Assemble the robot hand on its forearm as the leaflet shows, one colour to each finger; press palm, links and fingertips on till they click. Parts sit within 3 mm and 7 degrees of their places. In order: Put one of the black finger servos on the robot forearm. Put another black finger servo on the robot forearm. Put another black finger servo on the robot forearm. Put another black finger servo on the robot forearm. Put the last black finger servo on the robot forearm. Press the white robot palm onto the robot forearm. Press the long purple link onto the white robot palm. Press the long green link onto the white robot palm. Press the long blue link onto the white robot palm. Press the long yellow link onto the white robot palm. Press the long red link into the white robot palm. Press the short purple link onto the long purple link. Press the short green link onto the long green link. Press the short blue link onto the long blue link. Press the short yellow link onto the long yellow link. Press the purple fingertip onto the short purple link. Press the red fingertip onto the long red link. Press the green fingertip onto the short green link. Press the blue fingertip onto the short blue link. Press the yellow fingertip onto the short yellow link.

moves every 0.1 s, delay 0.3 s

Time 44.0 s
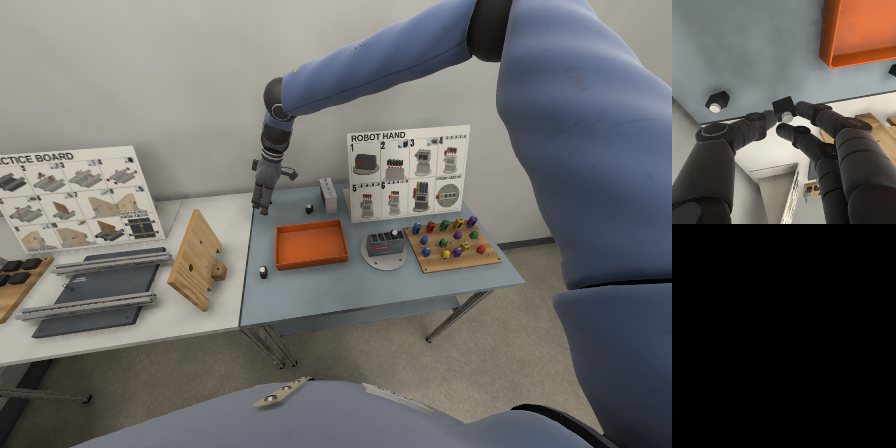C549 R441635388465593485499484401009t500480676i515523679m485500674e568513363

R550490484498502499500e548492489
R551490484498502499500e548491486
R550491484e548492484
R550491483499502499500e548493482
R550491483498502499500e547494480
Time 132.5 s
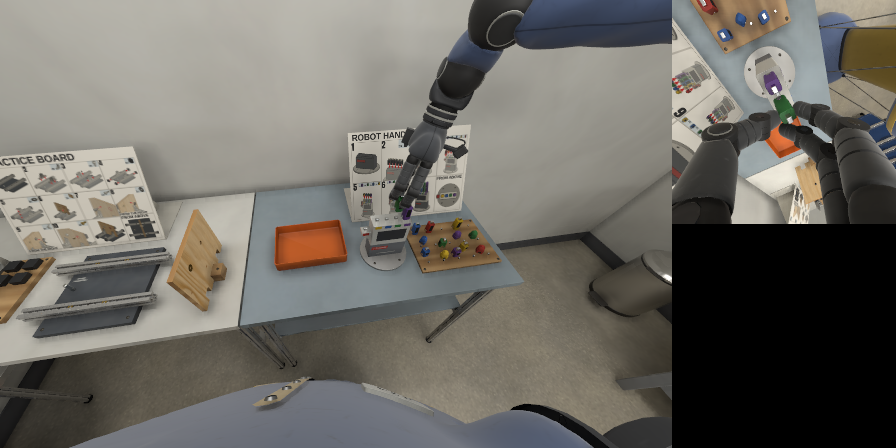C549 R541600357476596485472478407004t500485676i515520678m485504675e655501316

hold
hold
R499499500498500500500
R499500502495501499500
R499501503495501498500
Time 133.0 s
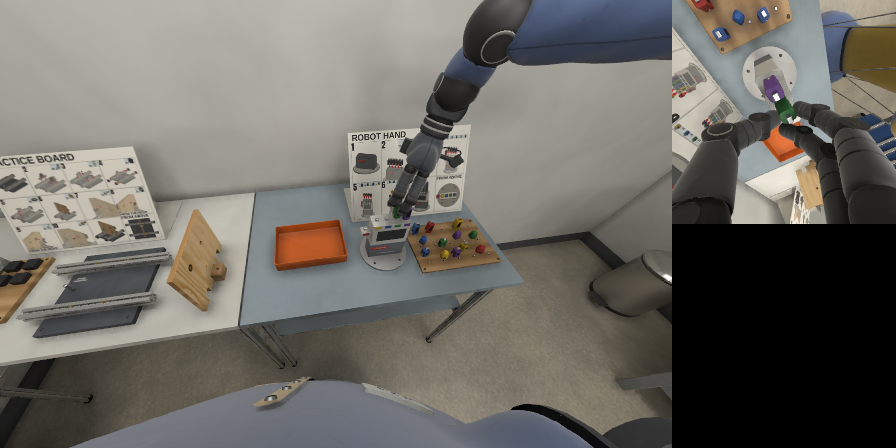C549 R541603357476596485472478407004t500485676i515520678m485504675e655502316

R498501501
R499502499
R500502498
R499502499t500506498i500488496
R498503499
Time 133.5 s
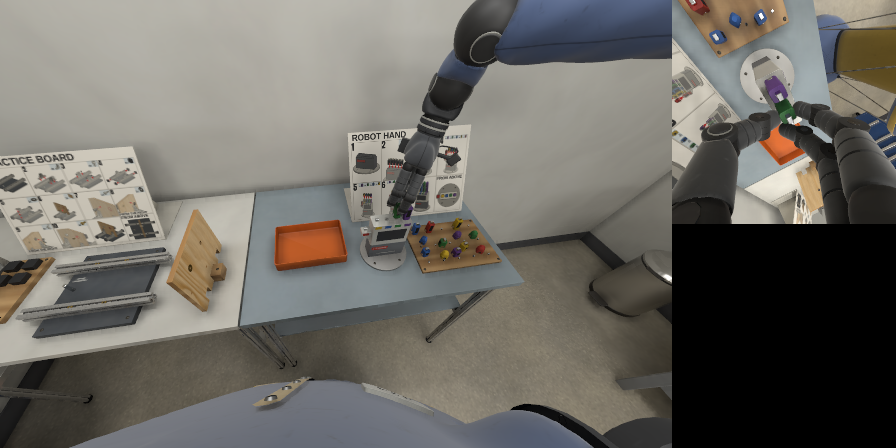C549 R541604358477595479471473408004t500485676i515520678m485504675e653502318

R498503499
R499503499
R499503499
R499503499
R499503499
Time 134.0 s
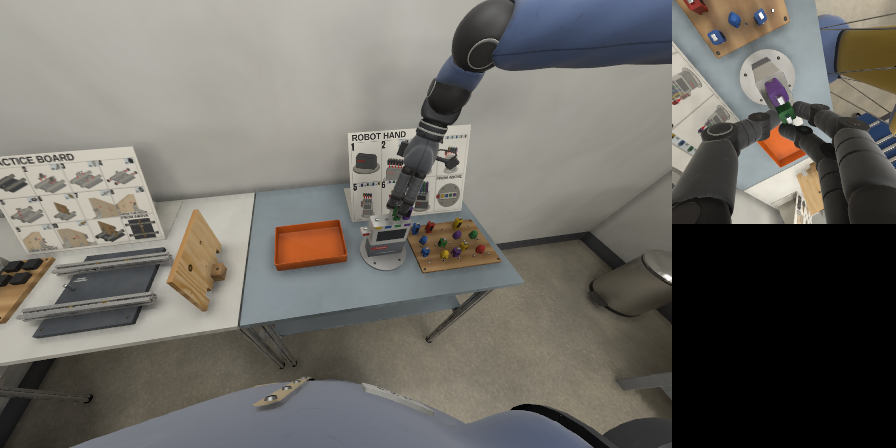C549 R541606358477595480471473408004t500485676i515519678m485503675e653503319

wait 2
R498500499t500503499i500494498
R498498499t500499500i500499500
Rt500498500i500501500m500502500
R498498499t500497500i500502500m500503500
Rt500496500i500504500m500505500
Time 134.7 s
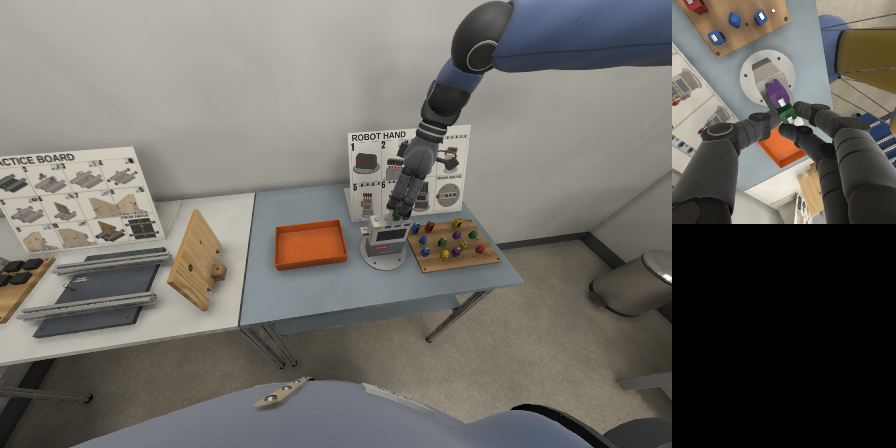C549 R541606358477595480471473408005t500485676i515521678m485503675e653504320

Rt500493500i500507499m500513501
Rm500515502
Ri500501500m500513503
R500498499t500498501i500497500m500508502
R500491500i500495500
R501483501e501491494
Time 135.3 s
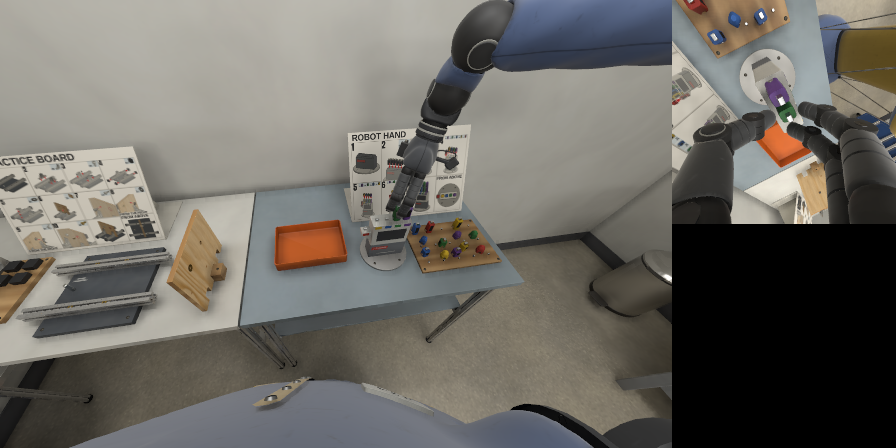C549 R541606358477595480471473408023t500477676i515528678m485517677e653504319

R507475504501500498500e498483491
R516471509502499495500m500501500
R526484516503498493500e494475489
R533501521504498492500e492475491
R532519520504498493500e495490498
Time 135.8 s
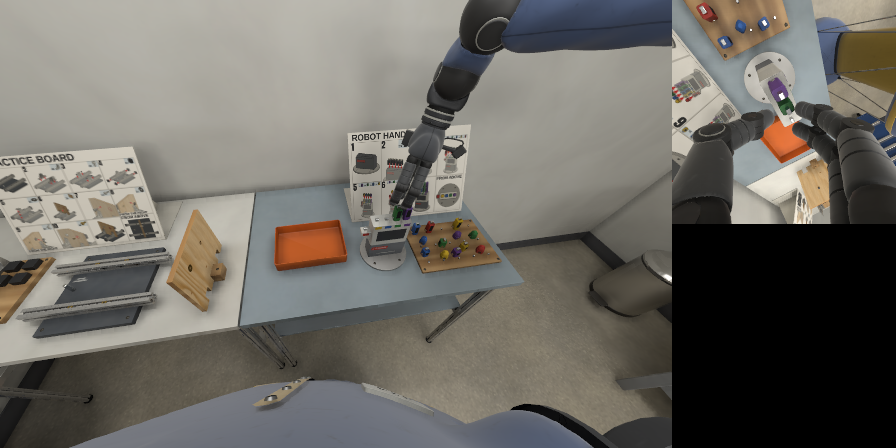C549 R545596360480596481471476408025t500476677i515523678m485523678e652496316

R529532518503499493500e499506506
R524541514503499494500e500515511
R518544511503499495500e500518513
R512543507503499496500e499520514
R507541503502499497500
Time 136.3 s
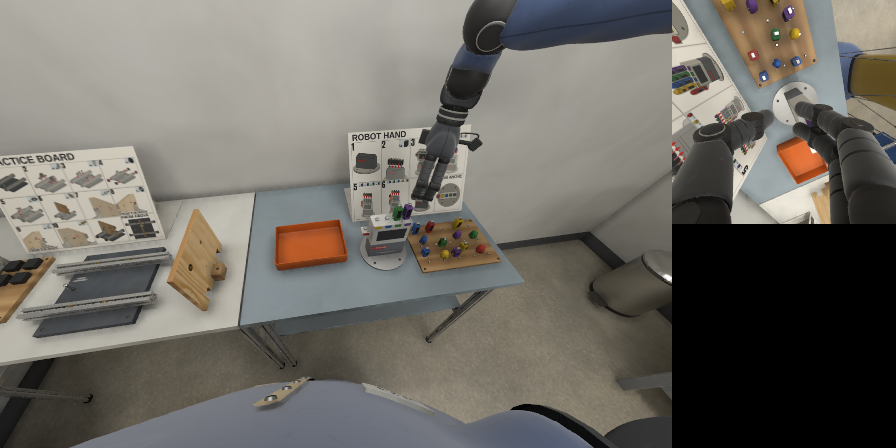C549 R561605370491599486471484406025t500476677i515523678m485523678e650492315

R503531501502500498500e504525511
R500521499e503521508
R499510498e503512503
hold
hold
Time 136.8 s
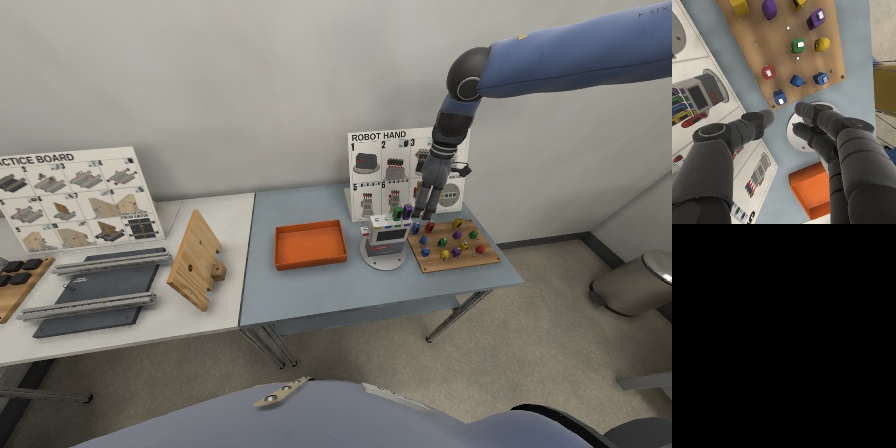C549 R566627374496599488471488405025t500476677i515523678m485523678e651504322

hold
R499505500
R499511500500502499500
R499514499
R499516499500502500500
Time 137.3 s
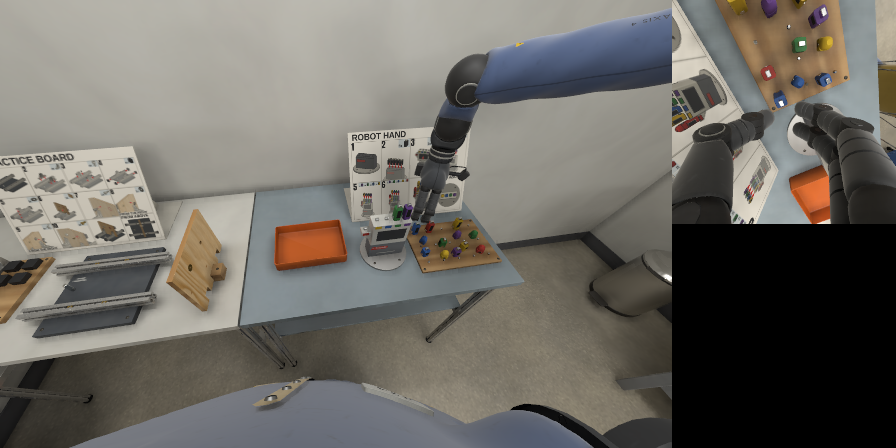C549 R566628374496599489471488405025t500476677i515523678m485523678e651505322

R499517499
R499516499
R499512499
R499510499
R499506499e501503501
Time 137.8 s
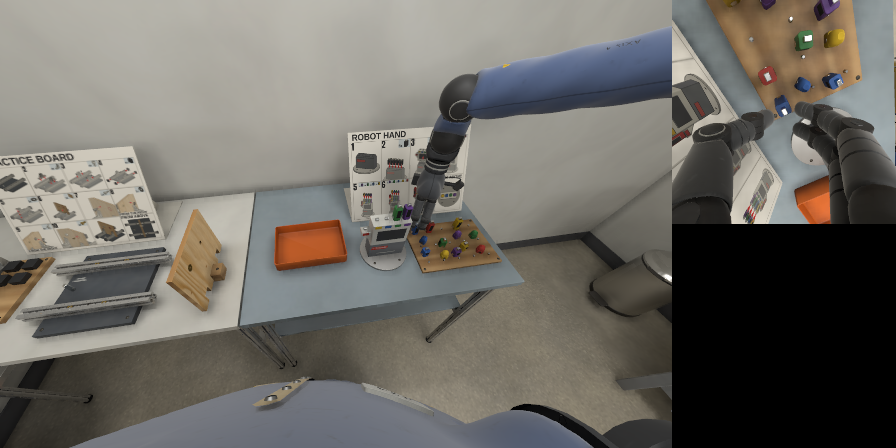C549 R566638374496599488468488406025t500476677i515523678m485523678e651511325

R499503499
R499500499
hold
Rt500505500i500496500m500496500
Rt500506500m500495500
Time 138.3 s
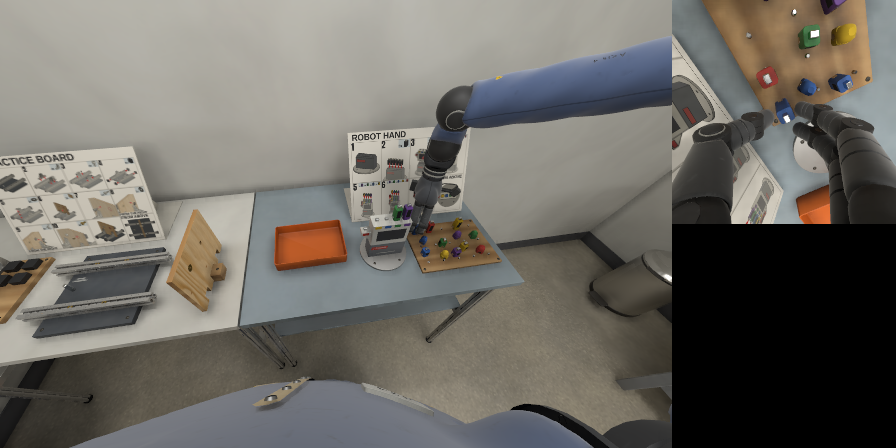C549 R566642374496599489468488406025t500476677i515523678m485523678e650513326

Rt500506500i500496500m500495500
Rt500506500i500496500m500495500
Rt500503500i500495500m500495500
Rt500500499i500501500m500495500
Rm500495500
Ri500500499m500495500
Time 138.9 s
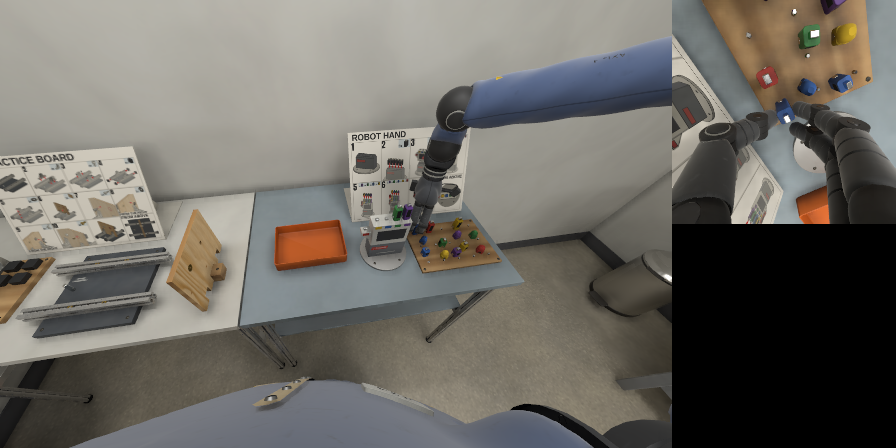C549 R566642374496599489468488406014t500482677i515520678m485518678e650513326

Rm500495500
Rm500495500
Rt500503499i500497499m500498499
Rt500507498i500495499m500497498
Rt500510497i500492498m500496497
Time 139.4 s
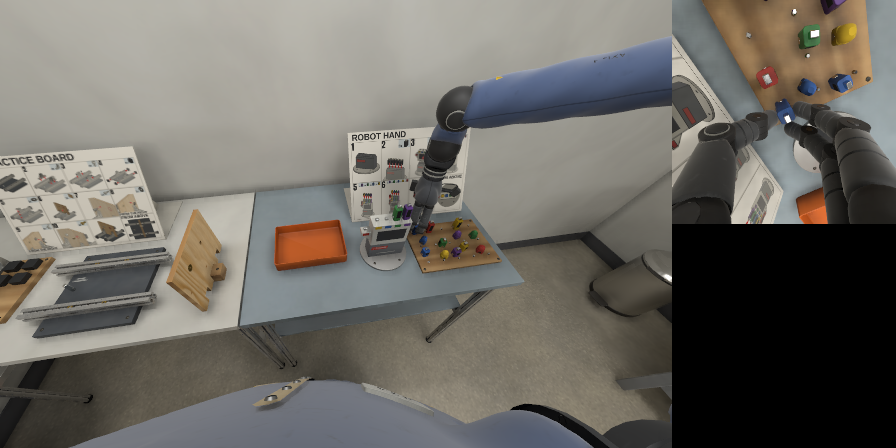C549 R566642374496599489468488406011t500481676i515520678m485510678e650513326

R499497499t500508497
R499491499t500507497i500490497m500496499
R498483499
R495472498
R493462498e497480493
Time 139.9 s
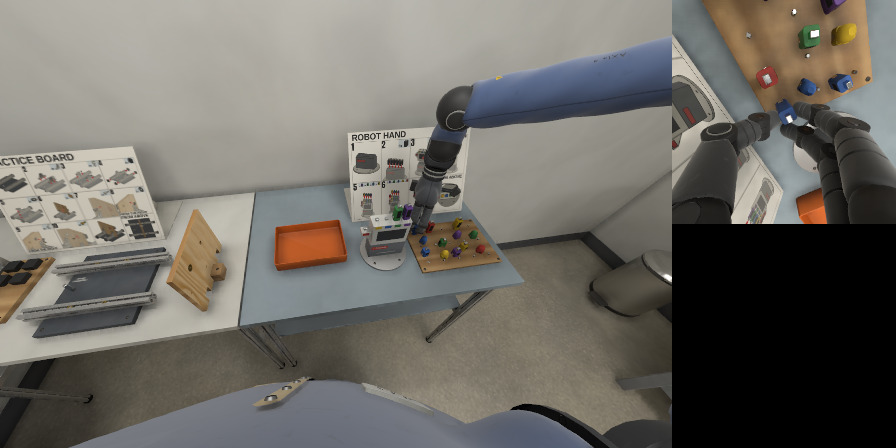C549 R566642373496599489468488406005t500485676i515520678m485505675e651512326

R490455497e495475492
R488452496e495476492
R487451496e494477492
R486451496e492476492
R485452494e490476493
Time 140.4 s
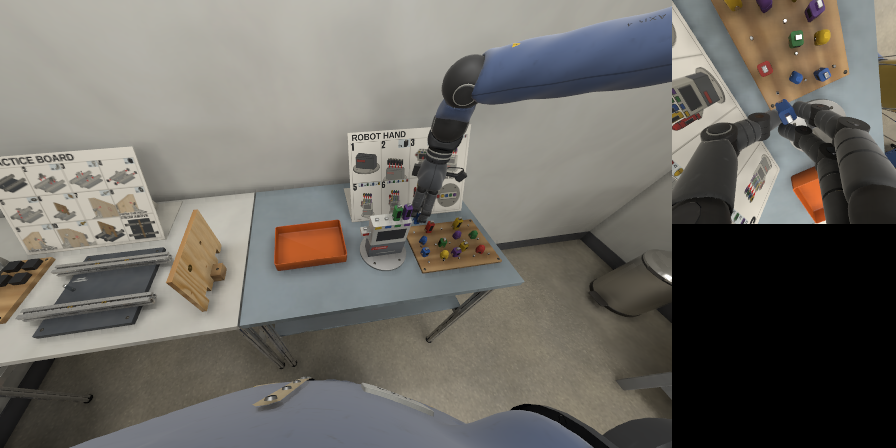C549 R563623373496599489468489406004t500485676i515520678m485503676e649500321

R483452493499500500500e489477494
R481454491e488477494
R477456489499500500500e485475494
R473462486e478463490
R470470483499500500500e475462490
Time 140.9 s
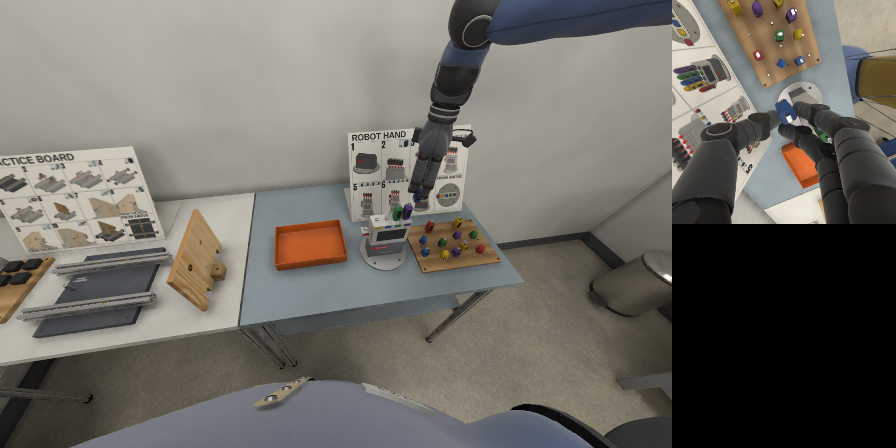C549 R556599370496599489468489406004t500485676i515520678m485503676e646489317

R469490480e482482500
R471512480498500500500e489503512
R478530484e494515519
R484538488e498521521
R490534492e502520517
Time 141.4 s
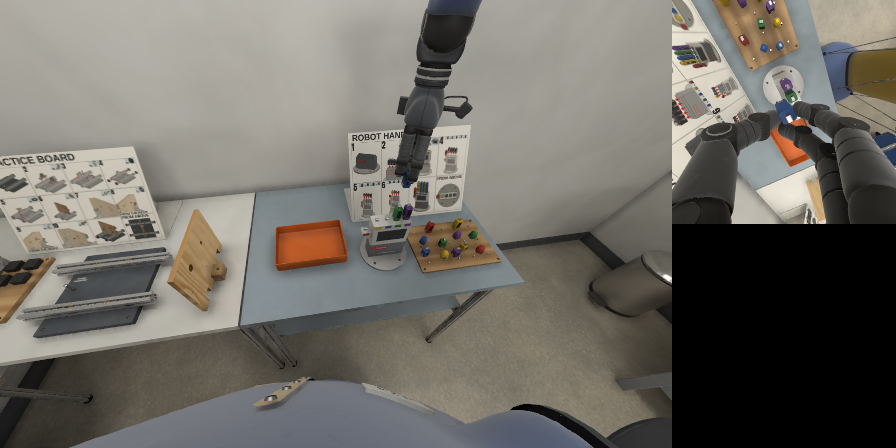C549 R540584361497599488468488406004t500485676i515520678m485503676e633473316

R495525494e503517512
R497516496e504512507
R498510498e503508504
hold
hold
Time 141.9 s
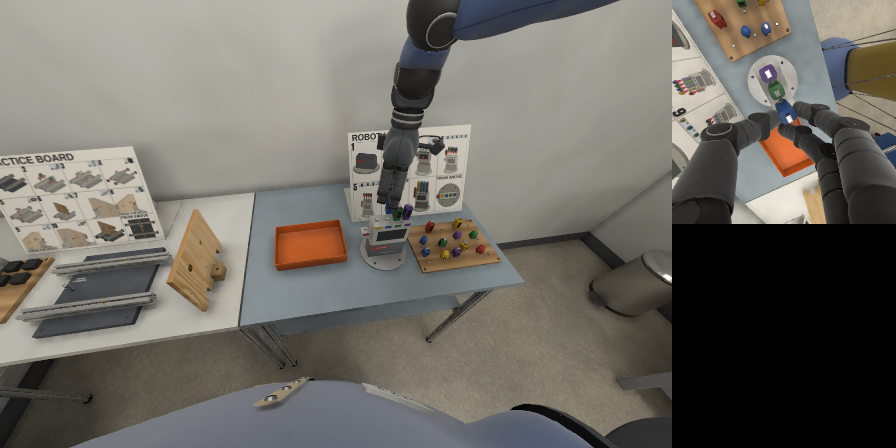C549 R534600356497599487468486406004t500485676i515520678m485503676e631480323

R499499499t500506498i500489496
hold
hold
R499499501498501500500
R500500502495502500500
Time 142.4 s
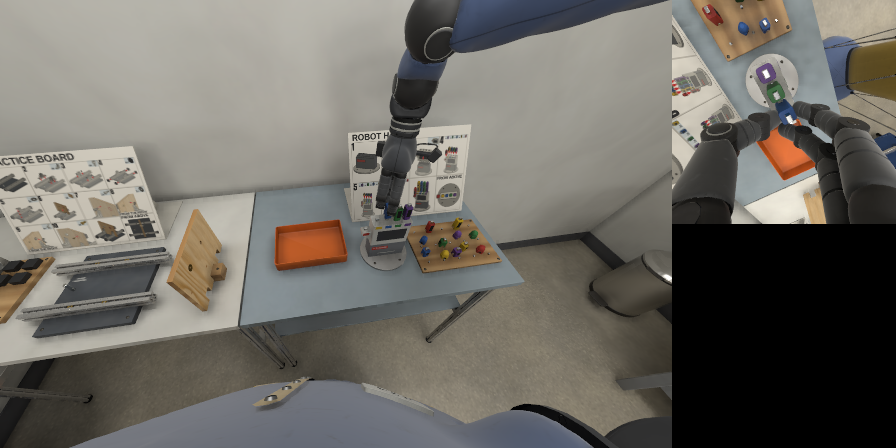C549 R534603356497599487468486406004t500485676i515520678m485503676e631481324

R500502501
R499502499499500499500
R499501499
R499502499
R499503499
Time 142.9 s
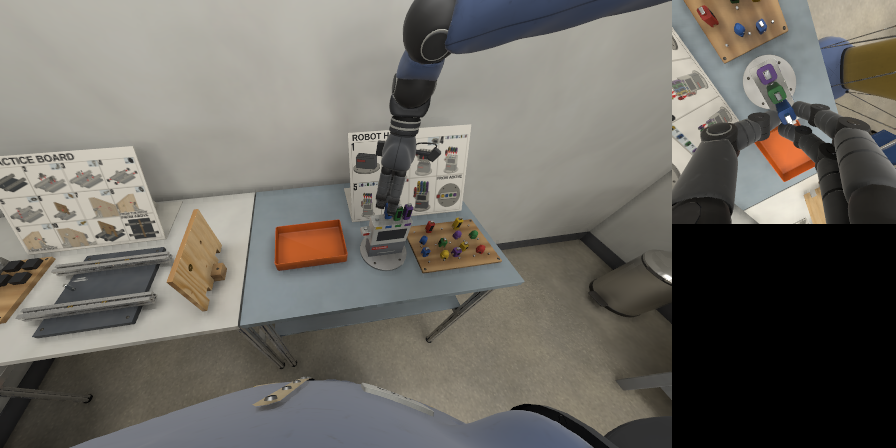C549 R534604357496598482466482408004t500484676i515519678m485503675e631483326

R499503499
R499502499
R498502499
R498502499
R499502499
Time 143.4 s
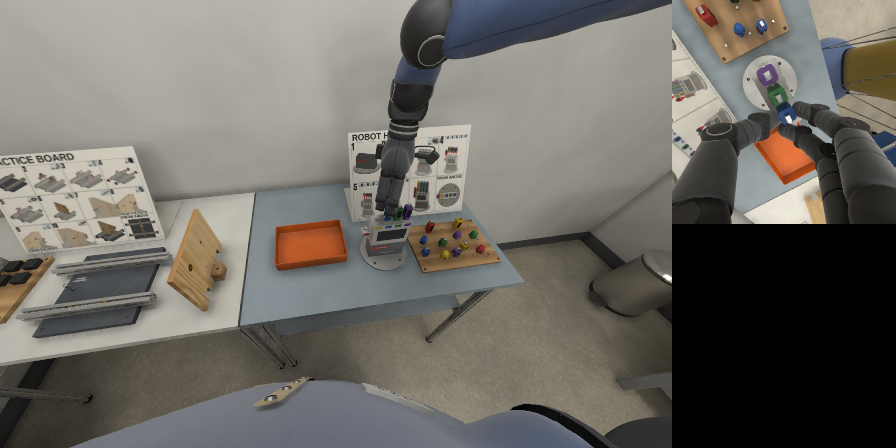C549 R534605357497598482466482407004t500484676i515519678m485503675e630484327

hold
hold
R499501499
hold
Rt500505499i500491498
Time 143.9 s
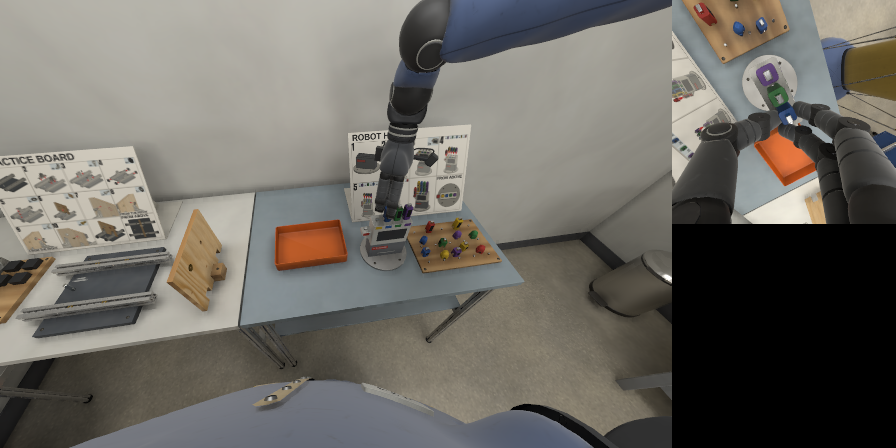C549 R534606357497598482466482407004t500485676i515520678m485503675e630484327

R499500499t500502500i500497499
R499498499t500499500i500501500m500501500
Rt500498500i500502500m500502500
Rt500496500i500503500m500504500
R499498499t500495500i500504500m500505501
Rt500492500i500506499m500516501
Rt500495501i500503500m500515502
Ri500499500m500513502
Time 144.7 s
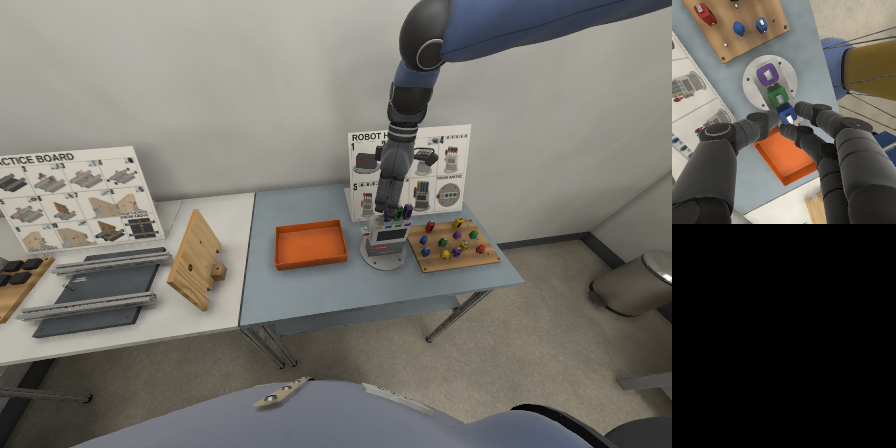C549 R534606357497598482466482407010t500482676i515523678m485505675e630484327

R499498499i500496500
R499491499
R500482499i500498500m500502500e502491492
R504473501t500499500e505486486
R512470503e509486482
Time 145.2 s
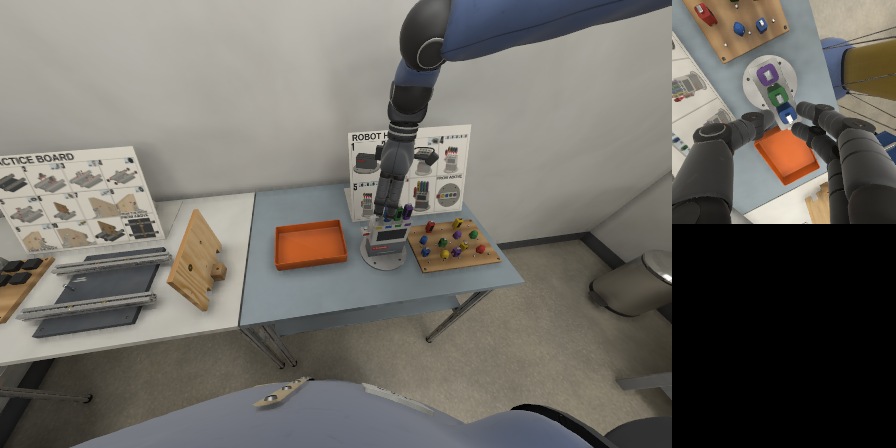C549 R534606357497598482466482407024t500476677i515524678m485522678e630484327

R527480508501499500500e518494480
R540494513e526503481
R546505515501500500500e527509483
R547512515502500500500e526511484
R545516513502499499500
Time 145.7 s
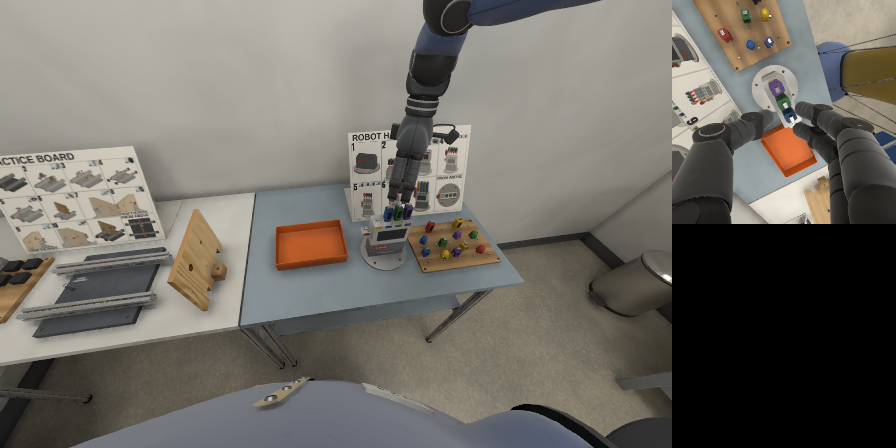C549 R544594360497599483467483407025t500475677i515523678m485523678e635478319

R544519513
R542521513
R542523513502500499500e520517491
R542525513e519517491
R541527512502499499500e518519493
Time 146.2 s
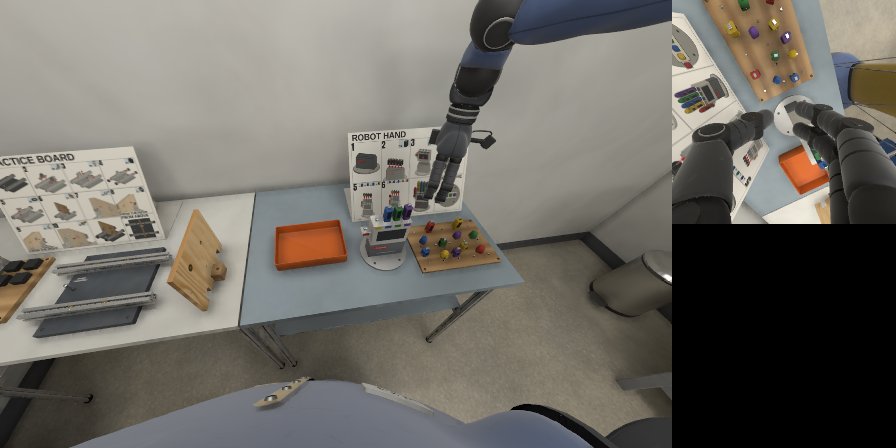C549 R569603368496599485468484407026t500475677i515523678m485523678e649485311

R539529512502499499500e517520495
R537530511e515520496
R533532510502500499500e513520498
R526531508502499499500e515527499
R517525506e515531501
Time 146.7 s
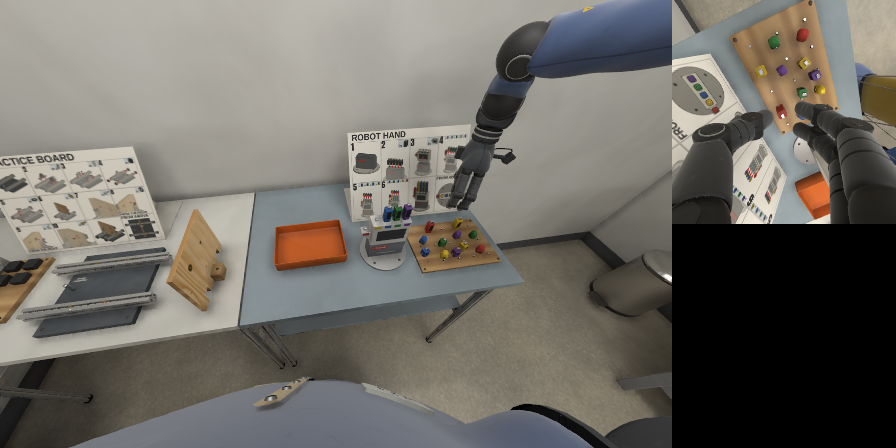C549 R592618376496599487469486406026t500475677i515523678m485523678e659494306

R508519502
R502508500
R499501499501500500500
hold
hold
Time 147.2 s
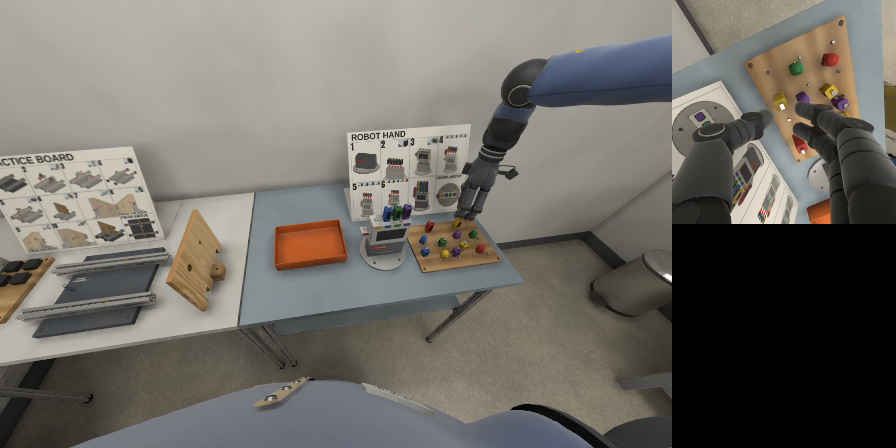C549 R603632379496599488470487406026t500475677i515523678m485523678e665507306

R499504500
R498510500501501499500
R499513500
R499513499
R499512499
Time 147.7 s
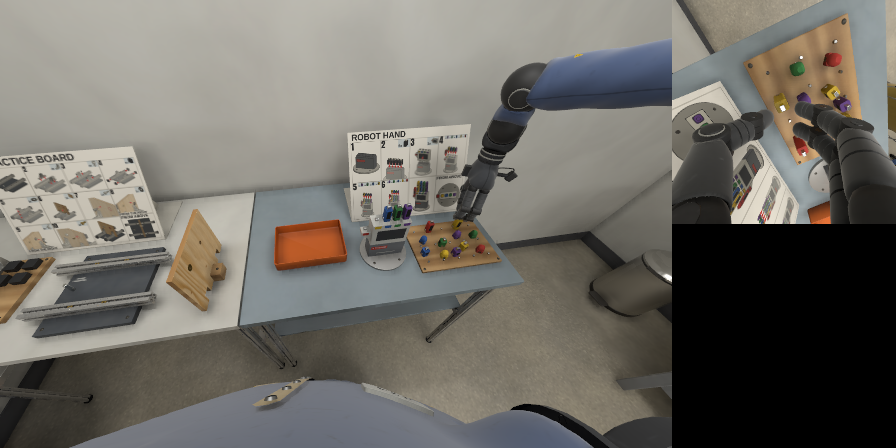C549 R603634379496599489469488406026t500475677i515523678m485523678e666508306

R499510499
R499505499
R499502499
hold
hold
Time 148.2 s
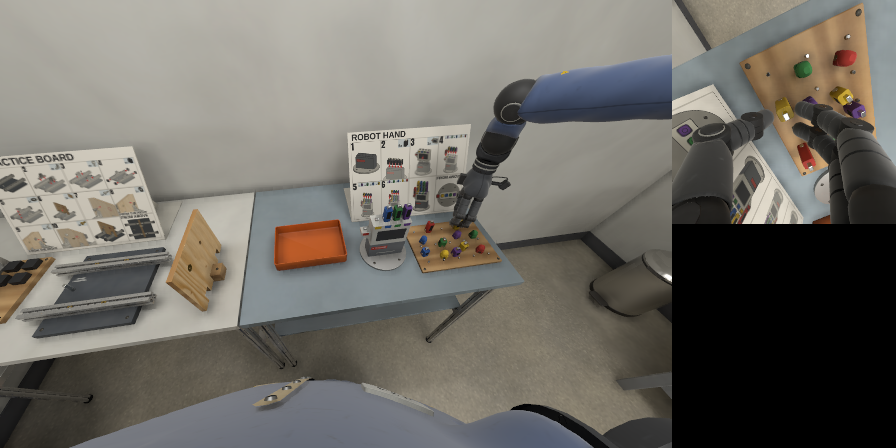C549 R603641379497599489469489406026t500475677i515523678m485523678e666512308

R499499499t500505500i500496500m500496500
Rt500506500i500495500
Rt500506500i500495500m500495500
Rt500506500i500495500m500495500
Rt500506500i500499500m500495500
Rt500500499m500495500
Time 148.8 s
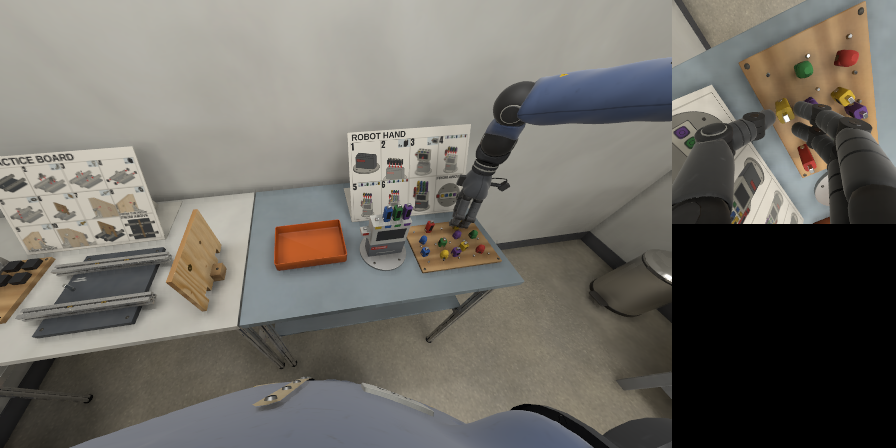C549 R603642379497599489469489406018t500480677i515520678m485520678e666512309

Rm500495500
Rt500499499i500499499m500495500
Rm500495500
Rm500495500
Rt500502500i500498500m500499500
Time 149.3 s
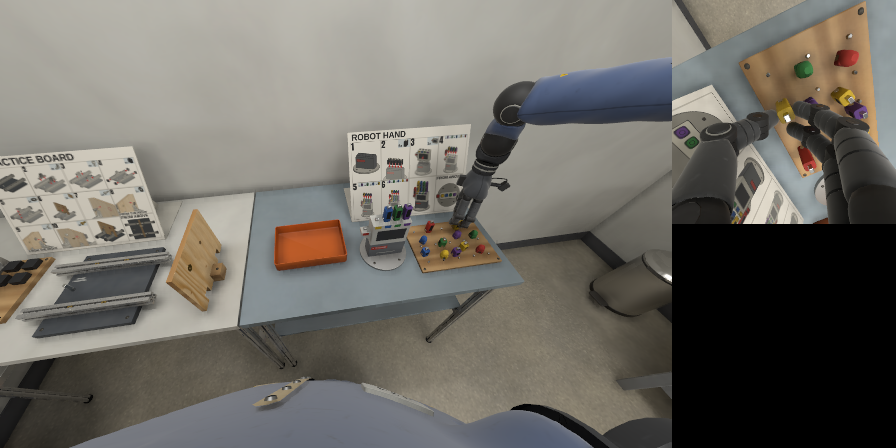C549 R603642379497599489469489406013t500481677i515519679m485513678e666512309

Rt500505498i500495498m500498498
Rt500509497i500493498m500496498
R499497499t500509496i500492497m500495497
R499490499i500492498
R498480499i500491497
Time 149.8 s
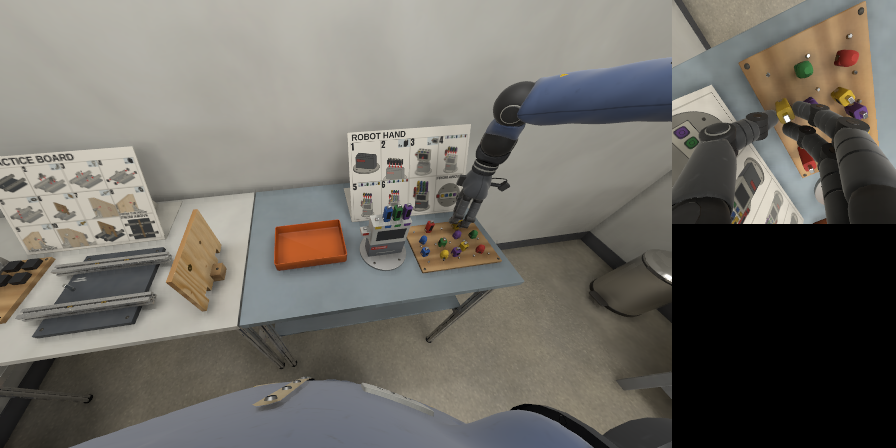C549 R603642379497599489469489406010t500482677i515519678m485509678e666512309

R496466499i500490497m500499500e499484493
R493455498e497479492
R483451496e494478494
R474454493e491478498
R467458492e488478502
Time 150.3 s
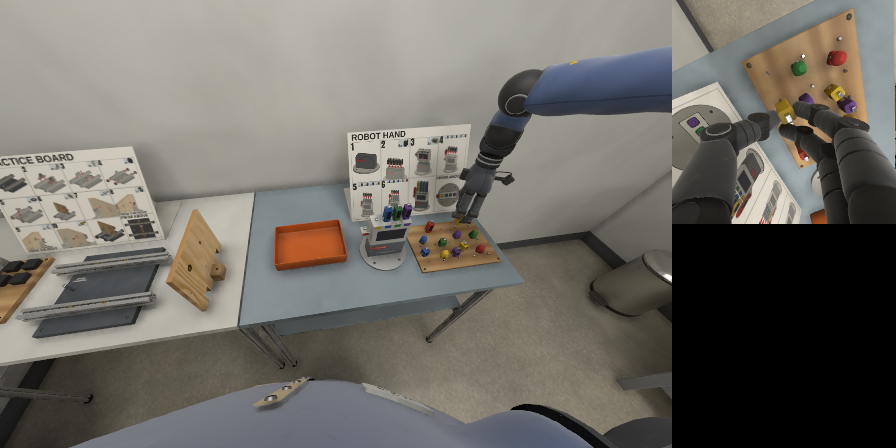C549 R602634379496599490469489406005t500484675i515519678m485504675e666508306

R462461490e486480505
R458465488e484482507
R456469488499501500500e484483508
R454472487e482484510
R453474486e481484510
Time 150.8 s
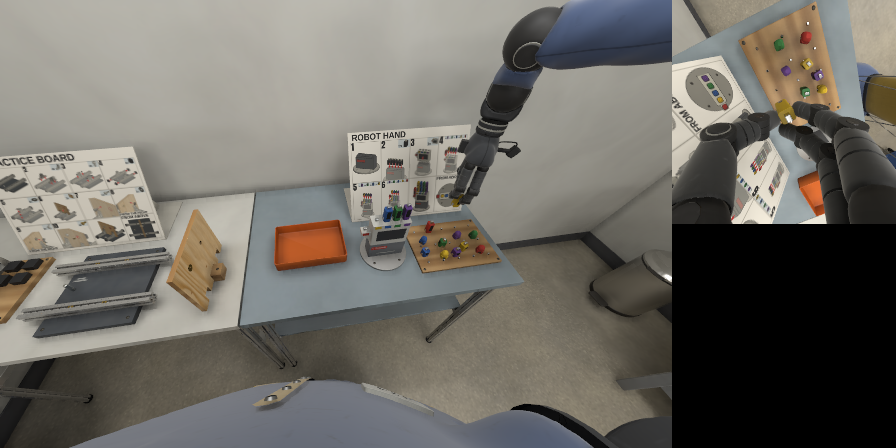C549 R586608375497599490469490406005t500484675i515519678m485504675e658493306

R452477485e479483510
R451478484e473472506
R450480483e471472506
R450483482e475482510
R450488481e477491514
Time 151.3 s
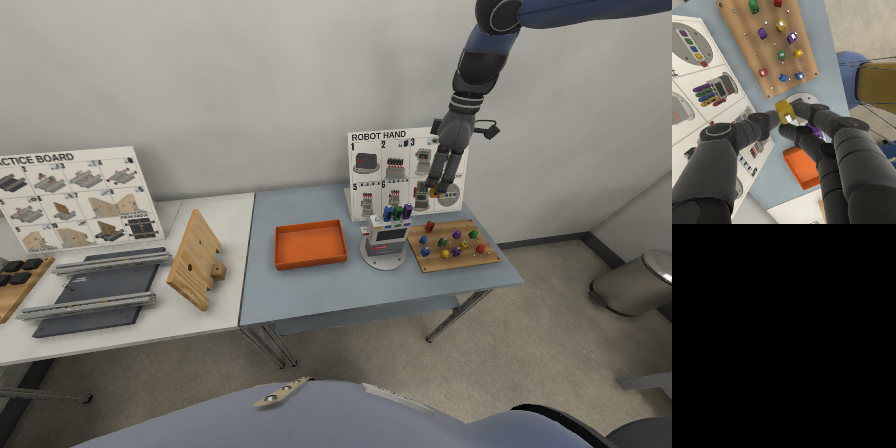C549 R561594368497599490468490406005t500484675i515519678m485504675e645480311

R451494482e477495517
R456507483e479502520
R464518485
R479526491e494521522
R493529497e504528520
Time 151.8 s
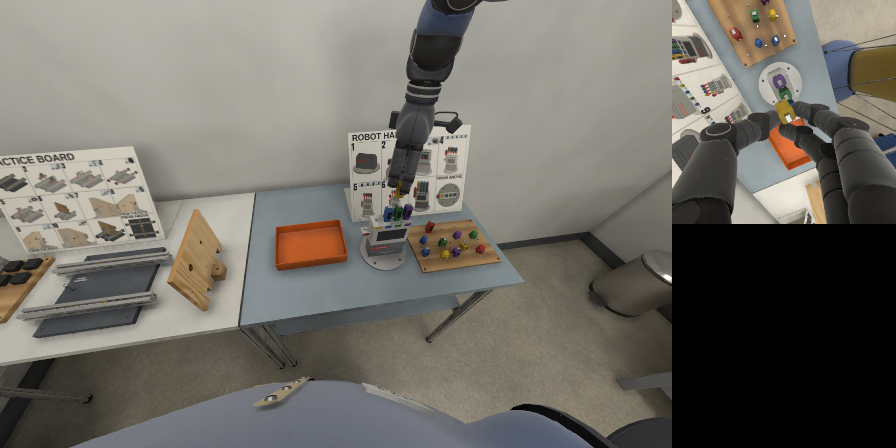C549 R534588358497599490468490406005t500484675i515519678m485504675e629473319

R499523499
R499514499
R498506498
Rt500506498i500489496
hold
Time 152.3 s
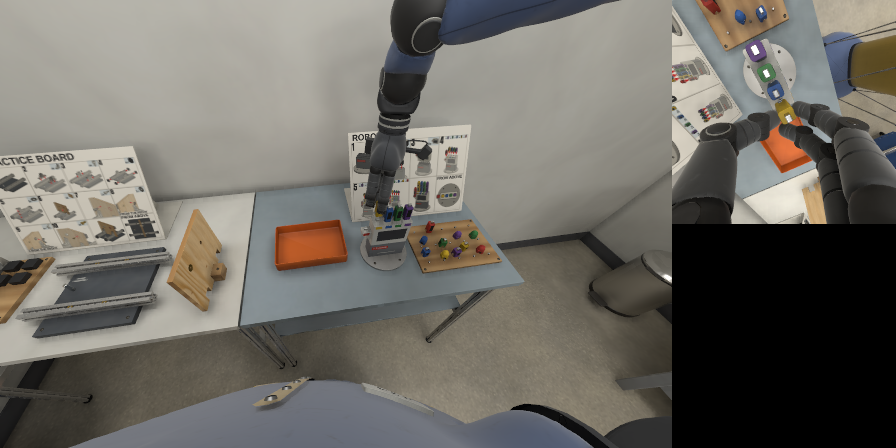C549 R527601355497599489468489406005t500484675i515519678m485504675e627482327

hold
R499499500
R500500501497502499500
R500500502493503497500
R499501502
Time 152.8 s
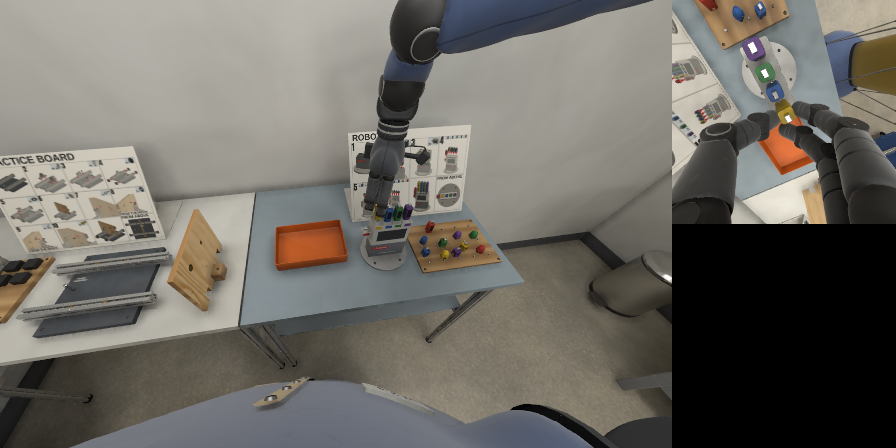C549 R527603355497599490468489406005t500484676i515519678m485504675e628482328

R498502500
R499502499500500500500
R500502499
R499503499
R499503499
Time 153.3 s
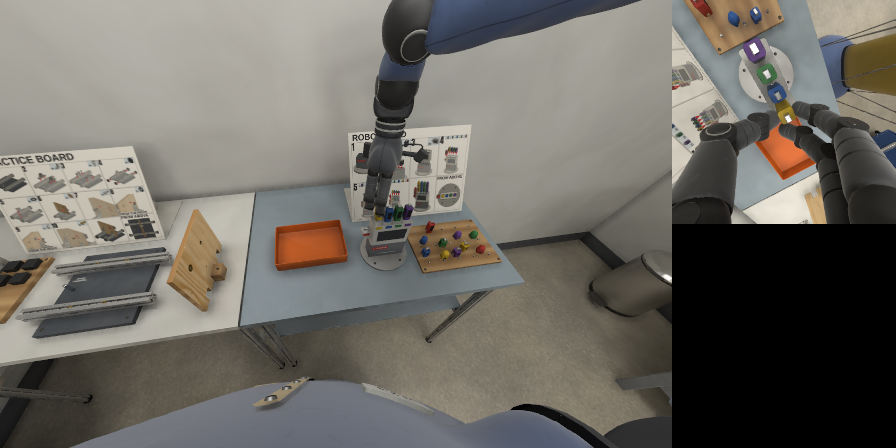C549 R527604356499599483465484408005t500484676i515519678m485504675e625483330

R499503499
R499503499
R499503499
R499503499
hold
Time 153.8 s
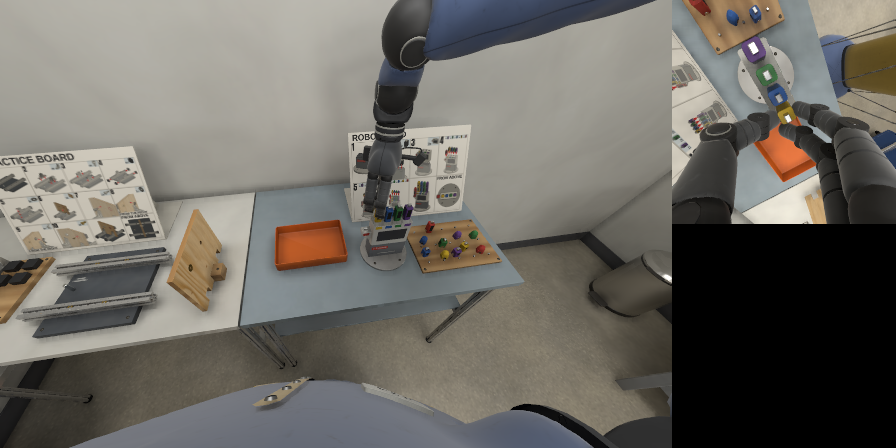C549 R528606356498599483465484408005t500484676i515519678m485504675e625485331

hold
R499500500t500504499i500491497
R499499499t500501500i500497499
R499498499t500499500i500501500m500501500
Rt500498500i500502500m500502500
Rt500497500i500503500m500504500
Rt500496500i500504500m500505500
Rt500493501i500505500m500514502
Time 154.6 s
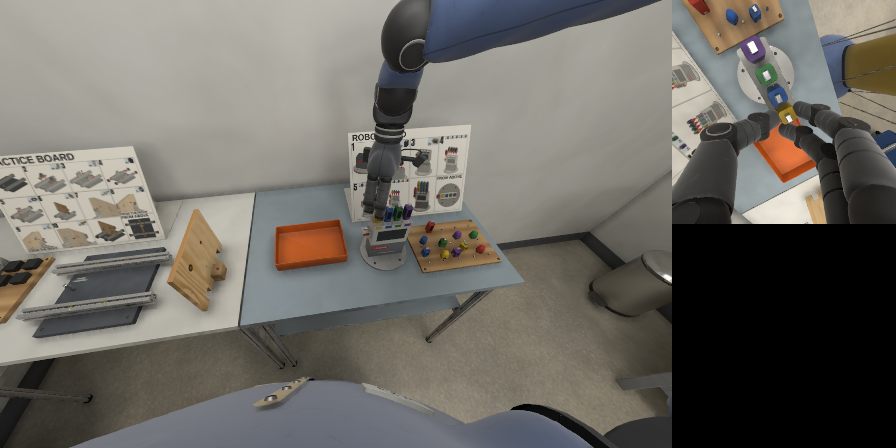C549 R528606356499599483465484408007t500483676i515521678m485504675e625485331

Rt500495501i500502500m500514503
Ri500498500m500512503
R499497499m500507501
R499490499t500499500
R500482500m500502500e501490492
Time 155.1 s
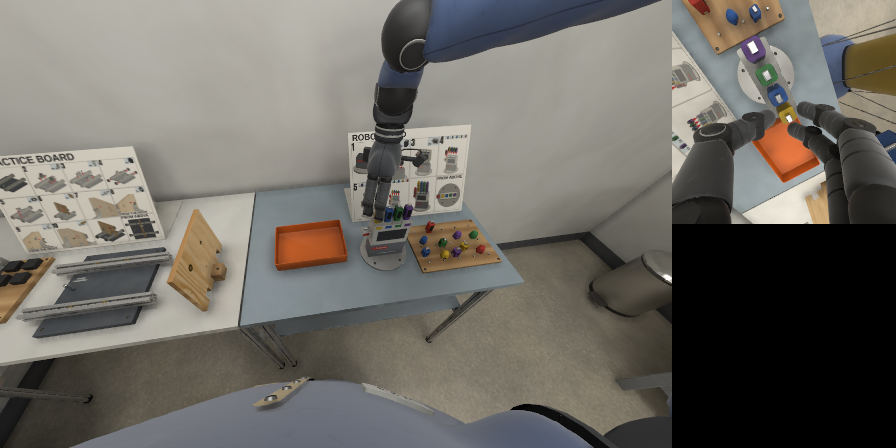C549 R528606356498599483465484408022t500477676i515526678m485518677e625485331

R504472503500500499500e501484487
R511468508501500498500e503482484
R525478515501500497500e506487486
R537493521502499496500e509494489
R543505523502499495500e511501492
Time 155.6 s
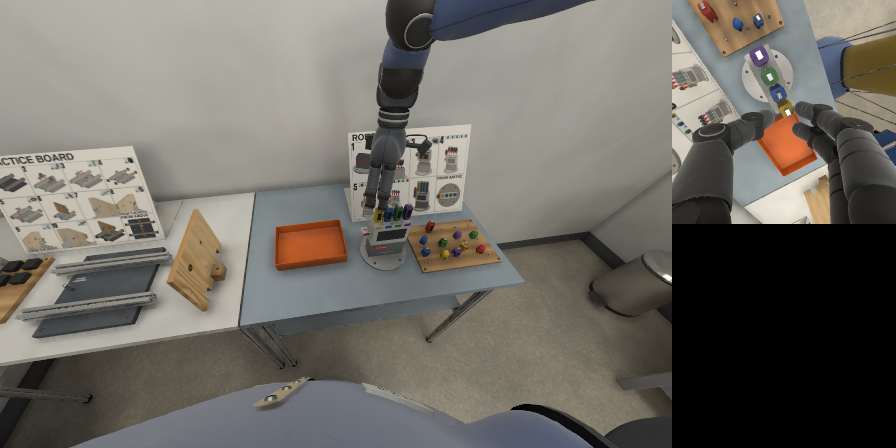C549 R530595358500599484465485408024t500476677i515523678m485523678e626478326

R544513521502499495500e513506494
R544518518502499495500e514509496
R543522514503499495500e515511497
R542526512503499495500e516514498
R540529510503499496500e515516500
